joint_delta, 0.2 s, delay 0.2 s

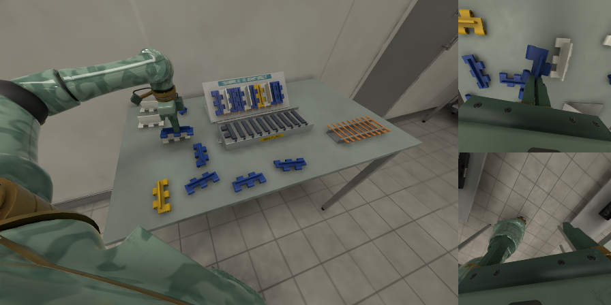R joints 125 85 -94 109 154 -141 80, 382 -457 1100, 0 0 -100, 0 -100 0, 110. L joints 94 71 -85 101 125 -111 11, 466 406 973, 0 -1 -100, 82 57 0, 4. Torso joints 305. Base. Head 26 49. Camera 149 34 1338, 59 29 -75, 44 -90 0

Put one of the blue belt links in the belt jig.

R500500500499500501499500 L478342544401492465213496 B500500500
